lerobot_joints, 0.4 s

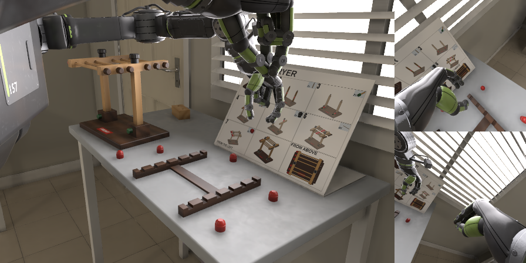R joints 100 71 -78 123 66 -55 42, 504 -220 339, 39 14 -91, 85 31 42, 0, tips 15 46 123, 23 51 126, 5 49 124, -10 43 56, -22 42 51. L joints 93 25 -90 79 74 -72 72, 595 57 187, -18 -25 -95, -96 -15 22, 38, tips 15 -21 124, 24 -74 125, 6 -73 125, -10 -40 66, -21 -40 59. Torso joints 468. Base. Camera 354 -652 401, 12 94 -33, 99 -12 0
{"right_j1.pos": 99.6, "right_j2.pos": 70.5, "right_j3.pos": -78.1, "right_j4.pos": 123.1, "right_j5.pos": 66.4, "right_j6.pos": -55.2, "right_j7.pos": 42.2, "right_grip.pos": 0, "right_thumb_x.pos": 14.9, "right_thumb_y.pos": 45.6, "right_thumb_z.pos": 123.0, "right_index_x.pos": 23.1, "right_index_y.pos": 50.9, "right_index_z.pos": 125.6, "right_middle_x.pos": 4.7, "right_middle_y.pos": 48.5, "right_middle_z.pos": 124.1, "right_ring_x.pos": -10.2, "right_ring_y.pos": 43.5, "right_ring_z.pos": 55.9, "right_little_x.pos": -21.8, "right_little_y.pos": 42.0, "right_little_z.pos": 51.2, "left_j1.pos": 93.4, "left_j2.pos": 24.5, "left_j3.pos": -90.0, "left_j4.pos": 79.2, "left_j5.pos": 74.5, "left_j6.pos": -71.7, "left_j7.pos": 71.9, "left_grip.pos": 39, "left_thumb_x.pos": 15.0, "left_thumb_y.pos": -20.7, "left_thumb_z.pos": 123.9, "left_index_x.pos": 23.7, "left_index_y.pos": -73.6, "left_index_z.pos": 125.2, "left_middle_x.pos": 6.4, "left_middle_y.pos": -73.2, "left_middle_z.pos": 125.1, "left_ring_x.pos": -9.8, "left_ring_y.pos": -40.3, "left_ring_z.pos": 65.9, "left_little_x.pos": -21.2, "left_little_y.pos": -39.6, "left_little_z.pos": 59.4, "t1.pos": 467.6, "forward.pos": 0.0, "left.pos": 0.0, "turn_left.pos": 0.0}

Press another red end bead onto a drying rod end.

{"right_j1.pos": 99.4, "right_j2.pos": 70.6, "right_j3.pos": -78.2, "right_j4.pos": 123.2, "right_j5.pos": 66.2, "right_j6.pos": -55.1, "right_j7.pos": 42.3, "right_grip.pos": 0, "right_thumb_x.pos": 17.3, "right_thumb_y.pos": 61.0, "right_thumb_z.pos": 116.1, "right_index_x.pos": 21.3, "right_index_y.pos": 40.8, "right_index_z.pos": 121.3, "right_middle_x.pos": 5.2, "right_middle_y.pos": 41.5, "right_middle_z.pos": 120.1, "right_ring_x.pos": -10.3, "right_ring_y.pos": 43.1, "right_ring_z.pos": 55.7, "right_little_x.pos": -21.4, "right_little_y.pos": 42.0, "right_little_z.pos": 51.4, "left_j1.pos": 86.6, "left_j2.pos": 14.6, "left_j3.pos": -97.3, "left_j4.pos": 74.1, "left_j5.pos": 59.2, "left_j6.pos": -64.2, "left_j7.pos": 72.7, "left_grip.pos": 39, "left_thumb_x.pos": 15.1, "left_thumb_y.pos": -20.5, "left_thumb_z.pos": 123.9, "left_index_x.pos": 23.6, "left_index_y.pos": -73.7, "left_index_z.pos": 125.2, "left_middle_x.pos": 6.4, "left_middle_y.pos": -73.0, "left_middle_z.pos": 125.1, "left_ring_x.pos": -9.8, "left_ring_y.pos": -40.3, "left_ring_z.pos": 65.9, "left_little_x.pos": -21.9, "left_little_y.pos": -39.4, "left_little_z.pos": 58.7, "t1.pos": 469.0, "forward.pos": -0.2, "left.pos": 0.0, "turn_left.pos": 0.0}
